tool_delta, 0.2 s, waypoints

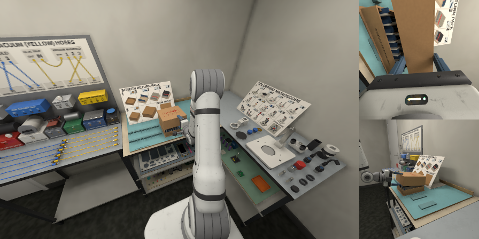R -2 570 657, -37 24 90, -11 -97 22, 73. Base. Head -22 40. Camera 695, 0 64 77, 100 0 0

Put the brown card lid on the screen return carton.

R500497501500500500495 B500500500 E502500
